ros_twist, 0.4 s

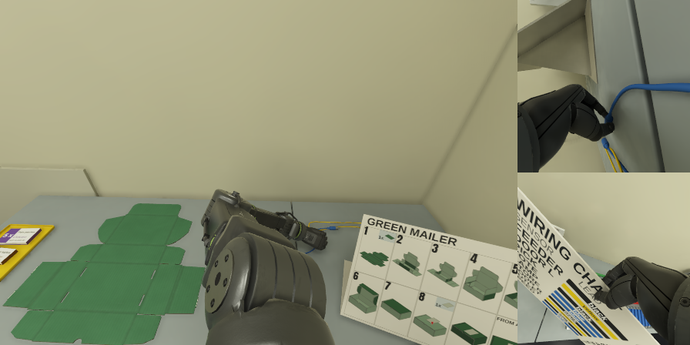R 287 -725 1404, -16 11 -98, 83 -52 -19, 0, tips 13 34 104, 18 44 105, 4 43 104, -10 42 102, -23 40 91. L 328 630 861, 54 51 -67, -71 71 -3, 2, tips 13 -28 104, 13 -49 105, 6 -37 57, -8 -34 51, -18 -33 46. Base. Head 86 34. Camera 58 87 1562, 6 82 -56, 100 -7 0

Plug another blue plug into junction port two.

right_twist: {linear: {x: 0.000, y: 0.000, z: 0.000}, angular: {x: 0.00, y: 0.00, z: 0.00}}
right_gripper: {position: 0.000}
right_thumb: {thumb_x: 0.000, thumb_y: 0.000, thumb_z: 0.000}
right_index: {index_x: 0.000, index_y: 0.000, index_z: 0.000}
right_middle: {middle_x: 0.000, middle_y: 0.000, middle_z: 0.000}
right_ring: {ring_x: 0.000, ring_y: 0.000, ring_z: 0.000}
right_little: {little_x: 0.000, little_y: 0.000, little_z: 0.000}
left_twist: {linear: {x: 0.000, y: 0.002, z: 0.027}, angular: {x: 0.00, y: 0.00, z: 0.00}}
left_gripper: {position: 0.000}
left_thumb: {thumb_x: 0.000, thumb_y: 0.000, thumb_z: 0.000}
left_index: {index_x: 0.000, index_y: 0.000, index_z: 0.000}
left_middle: {middle_x: 0.000, middle_y: 0.000, middle_z: -0.008}
left_ring: {ring_x: 0.000, ring_y: -0.002, ring_z: -0.008}
left_little: {little_x: -0.001, little_y: -0.003, little_z: -0.007}
cmd_vel: {linear: {x: 0.000, y: 0.000}, angular: {z: 0.000}}
head: {pan: 0.00, tilt: 0.00}
